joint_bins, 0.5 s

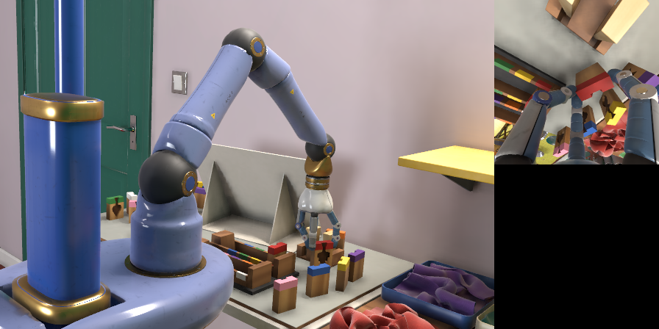R joints -12 37 -19 105 17 41 69, 517 -25 91, 0 0 -100, 7 -100 0, 35, tips 0 -8 146, 52 30 148, -7 5 147. Torso joints 575. Base. Camera -627 -831 574, 72 66 -20, 68 -73 6

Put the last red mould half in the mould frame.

115 93 119 132 112 157 134 36 128 128 128 128 128 128 128 128 128 128 128 128 128
